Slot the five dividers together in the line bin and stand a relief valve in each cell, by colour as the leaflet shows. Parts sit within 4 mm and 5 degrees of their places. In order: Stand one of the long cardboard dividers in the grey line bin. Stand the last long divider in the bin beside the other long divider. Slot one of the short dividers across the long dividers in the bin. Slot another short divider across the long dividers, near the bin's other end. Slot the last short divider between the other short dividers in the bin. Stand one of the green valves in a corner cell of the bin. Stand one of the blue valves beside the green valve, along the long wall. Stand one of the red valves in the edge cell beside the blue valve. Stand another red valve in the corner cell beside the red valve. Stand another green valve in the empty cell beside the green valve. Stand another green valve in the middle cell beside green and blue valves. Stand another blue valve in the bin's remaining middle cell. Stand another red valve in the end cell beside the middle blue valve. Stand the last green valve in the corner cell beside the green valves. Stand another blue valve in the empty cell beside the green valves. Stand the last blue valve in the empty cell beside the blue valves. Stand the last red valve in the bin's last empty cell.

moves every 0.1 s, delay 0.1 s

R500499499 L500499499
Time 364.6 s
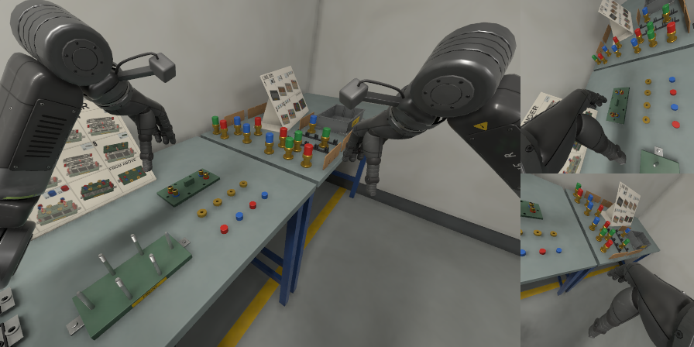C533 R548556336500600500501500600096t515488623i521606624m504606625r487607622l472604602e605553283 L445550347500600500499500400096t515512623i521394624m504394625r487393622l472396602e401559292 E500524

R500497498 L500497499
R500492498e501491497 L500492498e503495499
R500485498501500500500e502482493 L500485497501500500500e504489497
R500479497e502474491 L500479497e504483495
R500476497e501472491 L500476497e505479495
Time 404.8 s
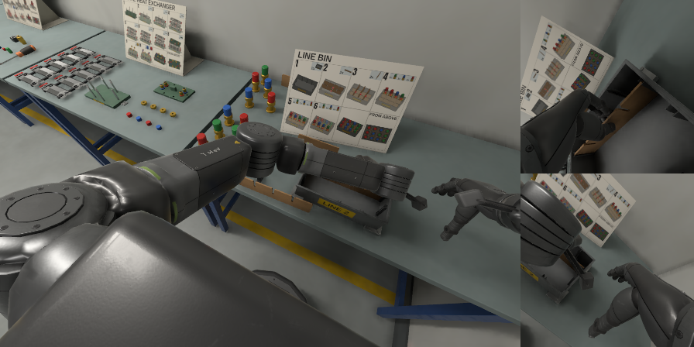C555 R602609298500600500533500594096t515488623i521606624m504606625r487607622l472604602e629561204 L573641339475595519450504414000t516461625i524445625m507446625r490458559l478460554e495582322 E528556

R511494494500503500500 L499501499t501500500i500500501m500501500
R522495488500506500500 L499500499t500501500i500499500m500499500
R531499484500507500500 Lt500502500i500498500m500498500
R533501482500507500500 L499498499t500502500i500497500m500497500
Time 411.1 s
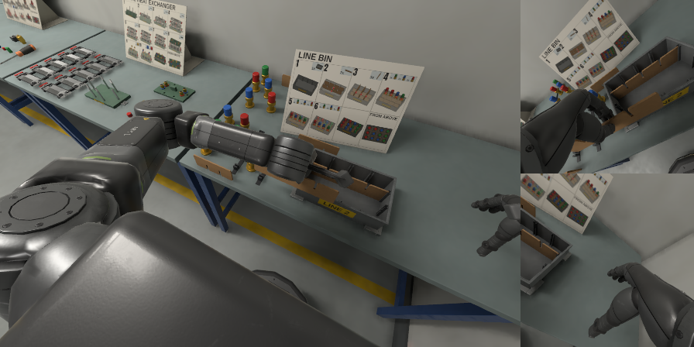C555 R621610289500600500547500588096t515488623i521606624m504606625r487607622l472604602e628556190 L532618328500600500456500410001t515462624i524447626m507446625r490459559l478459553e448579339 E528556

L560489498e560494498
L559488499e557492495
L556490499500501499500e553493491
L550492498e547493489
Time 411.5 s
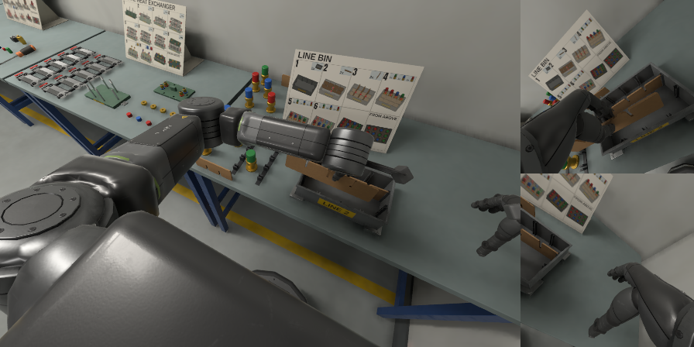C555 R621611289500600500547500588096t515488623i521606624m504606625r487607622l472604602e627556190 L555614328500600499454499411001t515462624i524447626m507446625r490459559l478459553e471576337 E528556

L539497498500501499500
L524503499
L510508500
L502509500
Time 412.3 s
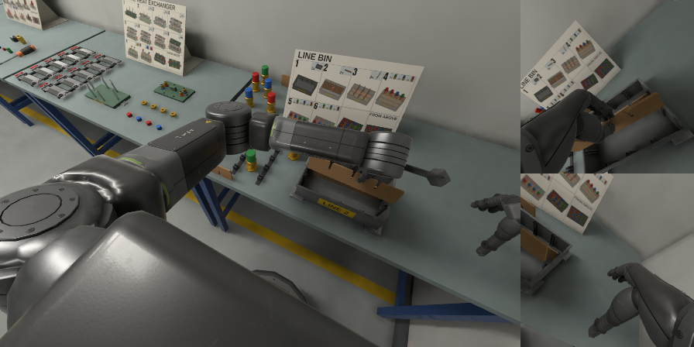C555 R620610289500600500547500588096t515488623i521606624m504606625r487607622l472604602e627556191 L567617327500600499453499411001t515462624i524447626m507446625r490459559l478459553e480577333 E528556

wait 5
L498498500
hold
hold
hold
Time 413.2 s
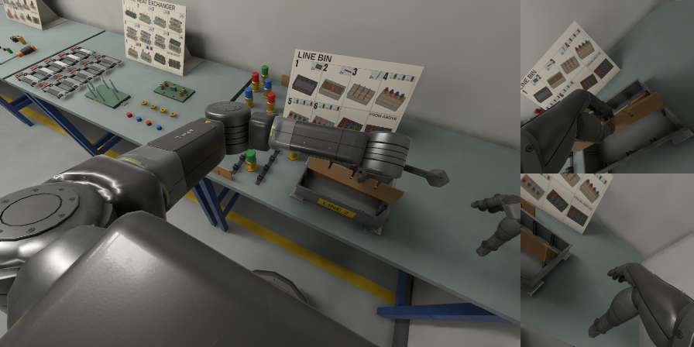C555 R620610289500600500547500588096t515488623i521606624m504606625r487607622l472604602e627556191 L567617327500600499453499412001t515462624i524447626m507446625r490459559l478459553e480577333 E528556

L499501499502498500500
L499504499503496500500
L499508499504496500500
L499510499504496500500
L499511499503497500500
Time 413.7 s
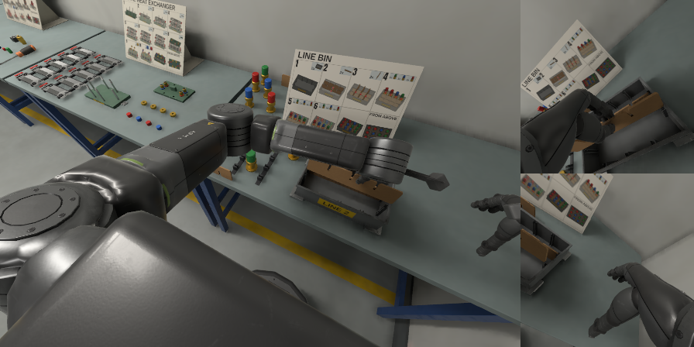C555 R620610289500600500547500588096t515488623i521606624m504606625r487607622l472604602e627556191 L567620328500600503457503410001t515462624i524447626m507446625r490459559l478459553e482578332 E528556

L499512499
L499512500
L499512500
L499511500
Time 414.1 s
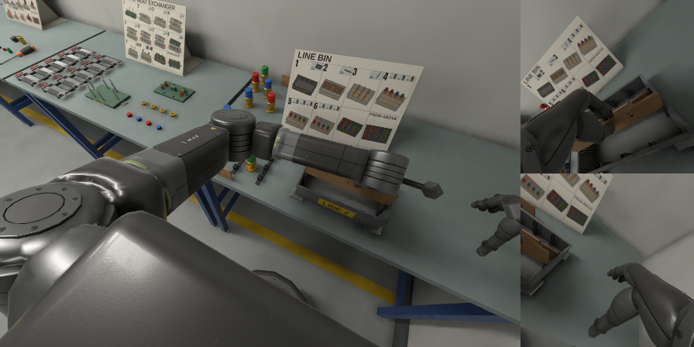C555 R620610289500600500547500588096t515488623i521606624m504606625r487607622l472604602e627556191 L567625327500600505458504409001t515462624i524447626m507446625r490459559l478459553e482581331 E528556

L499510500
L499506499
hold
hold
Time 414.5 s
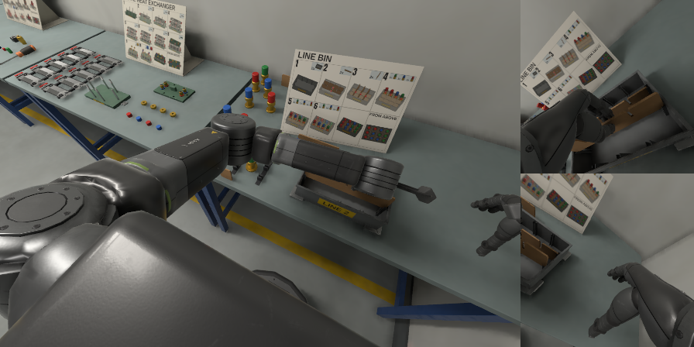C555 R620610289500600500547500588096t515488623i521606624m504606625r487607622l472604602e627556191 L567628328500600505458504409001t515462624i524447626m507446625r490459559l478459553e482582330 E528556

L498499500
hold
hold
hold
L498508499500499500500e501501499
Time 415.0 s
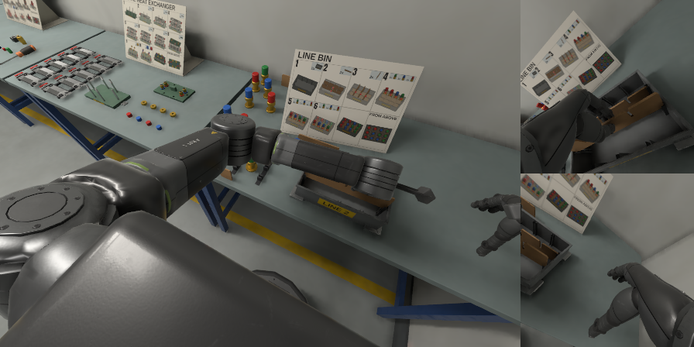C555 R620610289500600500547500588096t515488623i521606624m504606625r487607622l472604602e627556191 L567629328500600505458504409001t515462624i524447626m507446625r490459559l478459553e481582330 E528556

L498517498
L498523498
L498523499
L498519500
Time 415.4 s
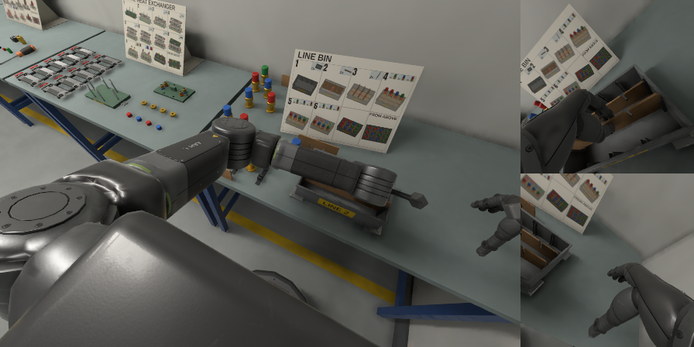C555 R620610289500600500547500588096t515488623i521606624m504606625r487607622l472604602e627556191 L567637327499600505459504409001t515462624i524447626m507446625r490459559l478459553e481586328 E528556

L498513500
L499506499
L499502499
hold
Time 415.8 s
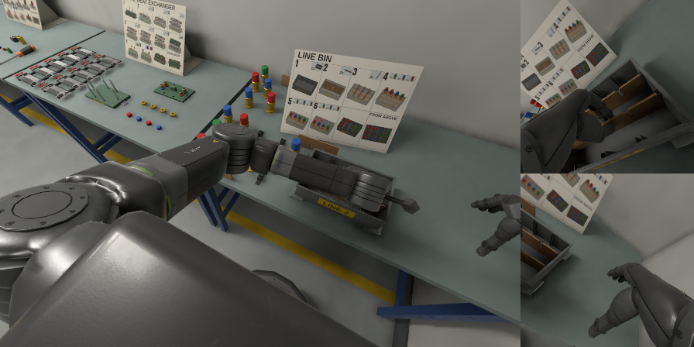C555 R620610289500600500547500588096t515488623i521606624m504606625r487607622l472604602e627556191 L567640327499600505459504409001t515462624i524447626m507446625r490459559l478459553e481587328 E528556

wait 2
Lt501497499i500501500m500502499
L499500500t500501500i500501500m500501500
L499499500i500499500m500499500
Lt500502500i500498500m500498500
L499498500t500502500i500497500m500497500
L499496500t500503500i500497500m500497500
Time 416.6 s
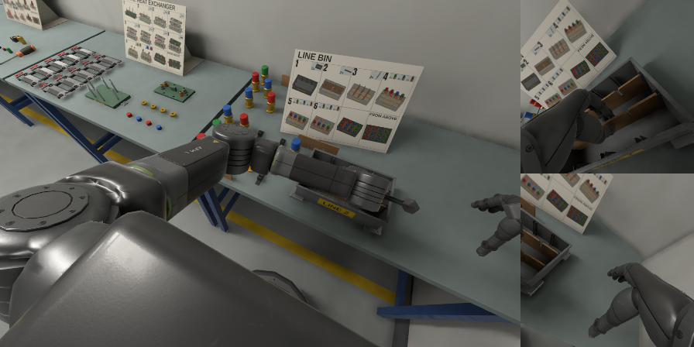C555 R620610289500600500547500588096t515488623i521606624m504606625r487607622l472604602e627556191 L567641327499600505459504409005t515465625i524445626m507444625r490459559l478459553e481587328 E528556

L499491500t500506500i500491500m500492500r500500502l500500502
L499485500t500504500r500499503l501502503
L498474503r500500504e501486507
L495465508500501500500r500500503l501501504e498481511
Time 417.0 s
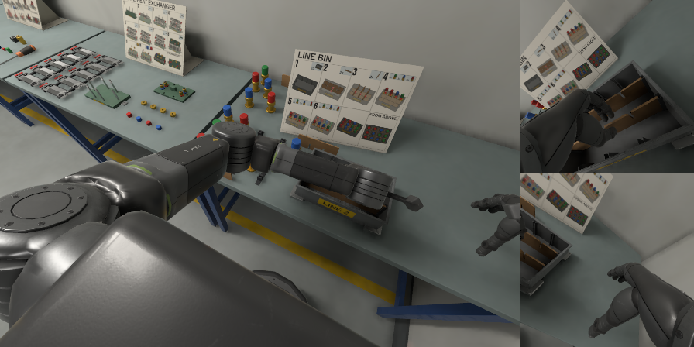C555 R620610289500600500547500588096t515488623i521606624m504606625r487607622l472604602e627556191 L567635328500600505459504409018t515469625i524437626m507437625r490459562l479461556e481585329 E528556

L491468527l500500503e488480515
L486480545499501500500r500500502e478485516
L483493558498502500500e473487516
L482499560
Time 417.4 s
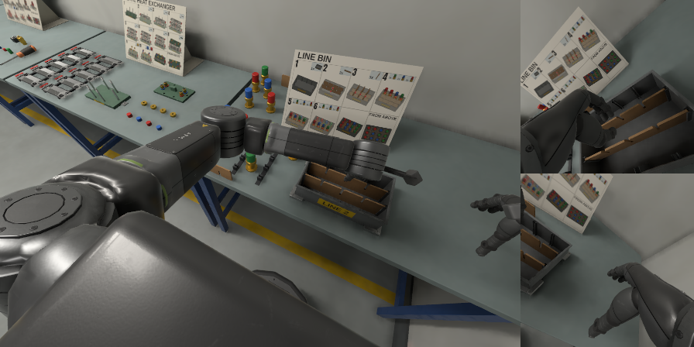C555 R620611289500600500547500588096t515488623i521606624m504606625r487607622l472604602e627556191 L563627343500600504457503410019t515470625i524436626m507436625r490459565l479461559e474578335 E528556

L482502560498502499500r500501501
L483502559
L483503558499501499500
L483504555499501500500
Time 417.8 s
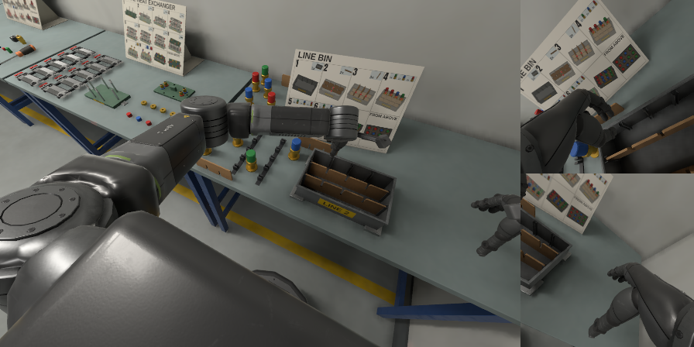C555 R621610289500600500547500588096t515488623i521606624m504606625r487607622l472604602e627556190 L557628366500600501456501410019t515470625i524436626m507436625r490460566l479461559e466576338 E528556

L486507546499502500500
L489508534
L494510518
L497509506500500499500e501500500
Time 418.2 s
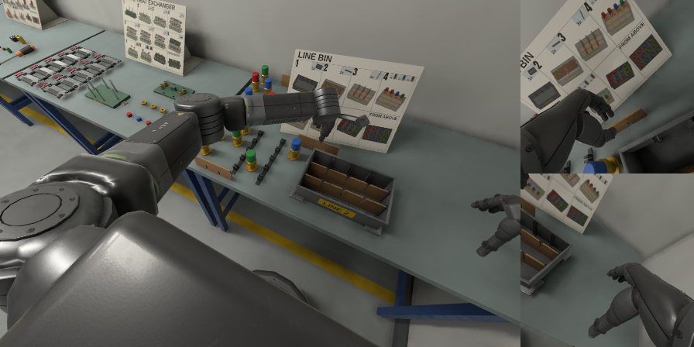C555 R621610289500600500547500588096t515488623i521606624m504606625r487607622l472604602e627556190 L553632380500600500454500411019t515470625i524436626m507436625r490460566l479461559e464576338 E528556

L499506500e501500500
hold
hold
hold
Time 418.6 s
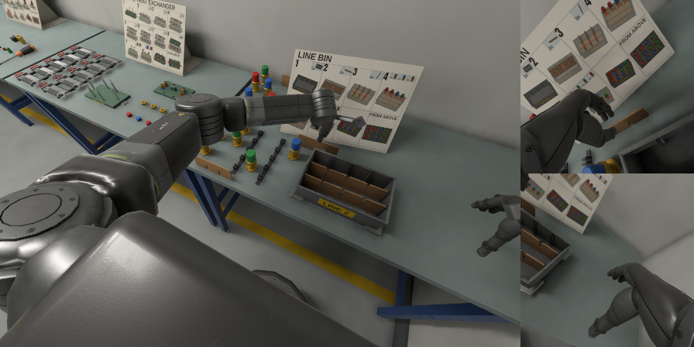C555 R621610289500600500547500588096t515488623i521606624m504606625r487607622l472604602e627556190 L553633381500600500454500411019t515470625i524436626m507436625r490460566l479461559e464576338 E528556

hold
L497505500
L495511501
L495515502
L497514501
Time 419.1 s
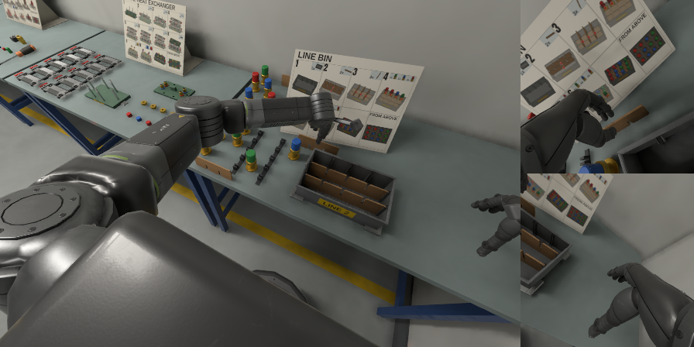C555 R621610289500600500547500588096t515488623i521606624m504606625r487607622l472604602e627556190 L552637381500600500454500411019t515470625i524436626m507436625r490460566l479461559e464577338 E528556

L498512499
L498510499
hold
L499501500
